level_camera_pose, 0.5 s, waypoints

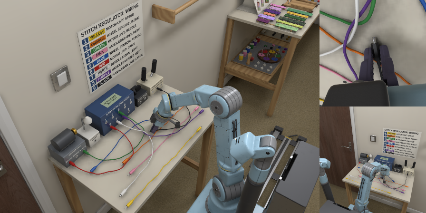R -37 1074 1005, -40 91 -4, -11 0 99, 12. Base. Camera 1939, 0 67 74, 100 1 0
R491769501460591496489500599012 B500500500

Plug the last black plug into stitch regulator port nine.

R489761503459591499498501600000
